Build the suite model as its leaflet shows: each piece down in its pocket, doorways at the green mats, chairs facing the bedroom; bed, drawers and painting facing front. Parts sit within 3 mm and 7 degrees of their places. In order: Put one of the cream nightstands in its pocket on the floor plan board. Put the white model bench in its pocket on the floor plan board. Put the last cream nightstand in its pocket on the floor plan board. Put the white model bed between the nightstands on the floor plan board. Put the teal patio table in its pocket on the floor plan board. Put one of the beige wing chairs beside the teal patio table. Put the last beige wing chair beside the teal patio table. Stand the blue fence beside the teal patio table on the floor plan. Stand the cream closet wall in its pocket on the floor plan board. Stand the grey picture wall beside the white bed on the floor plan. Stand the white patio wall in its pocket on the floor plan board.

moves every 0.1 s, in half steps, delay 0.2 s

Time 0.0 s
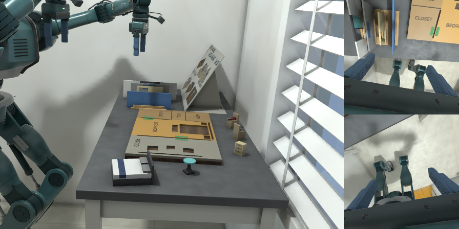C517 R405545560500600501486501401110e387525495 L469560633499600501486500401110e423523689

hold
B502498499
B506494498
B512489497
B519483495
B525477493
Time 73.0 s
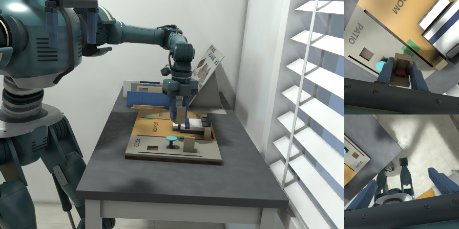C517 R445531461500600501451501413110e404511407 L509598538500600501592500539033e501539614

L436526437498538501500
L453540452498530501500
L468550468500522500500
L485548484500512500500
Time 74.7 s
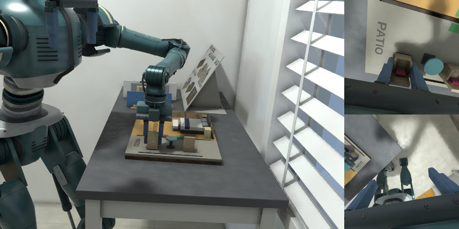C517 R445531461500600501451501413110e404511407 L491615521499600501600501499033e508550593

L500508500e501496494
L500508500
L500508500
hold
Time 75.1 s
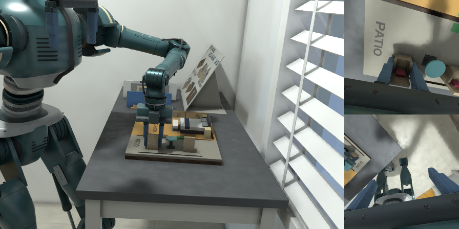C517 R445531461500600501451501413110e404511407 L491616521499600501600501499033e508550593

hold
L500500500
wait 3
L500500500500500500514
L500500500500500500511
hold
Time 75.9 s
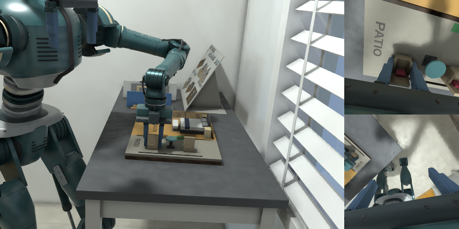C517 R445531461500600501451501413110e404511407 L491617521499600500600501499033e508550593

hold
hold
L500486500
L500466500
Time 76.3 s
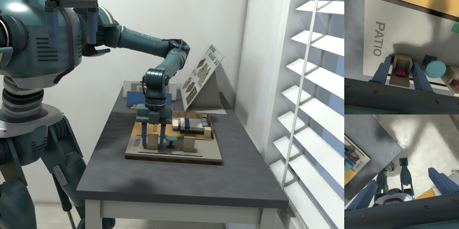C517 R445531461501600501451501413110e404511407 L491617521499600500600501499044e508550593

L500444500
L502430503500498500484
L521436525500492500500
L545454552500482500500
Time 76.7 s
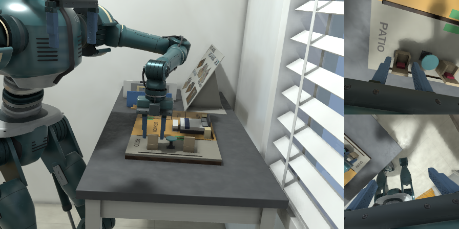C517 R445531461500600501451501413110e404511407 L491608521499600500600501499044e508547593

L559474569500474500500
L562488574501470502500
L562494574501466502500
L557498570502464499500
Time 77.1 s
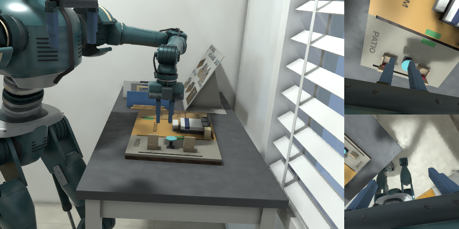C517 R445531461500600501451501413110e404511407 L501599532499600500599500514028e505541605

L557498566502464499500
L555498564500466500500
L554498563500466500500
L552498562502466499500
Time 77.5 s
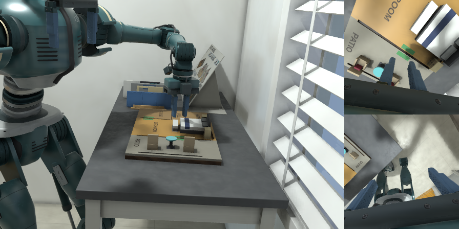C517 R445531461501600501451501413110e404511407 L513598547499600500592501540028e498539619

L552496562502466499500
L553496564500466500500
L555496564500464500500
L558498568502464499500
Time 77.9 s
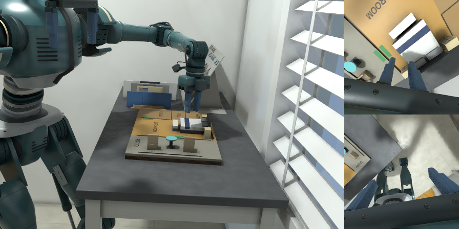C517 R445531461501600501451501413110e404511407 L525598561499600501579500562028e492538627

L558498568502468499500e488488515
L555498567500472500500
L551496560500476500500
L543498553502480499500
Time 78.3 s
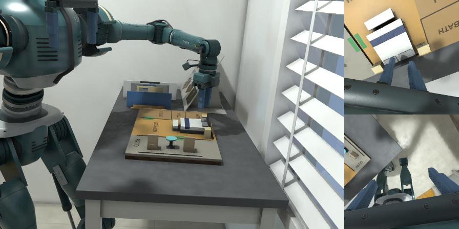C517 R445531461501600501451501413110e404511407 L537597575499600501561500579028e488536631

L537498543502486499500
L529498534500492500500
L516498518500496500500
L506500506
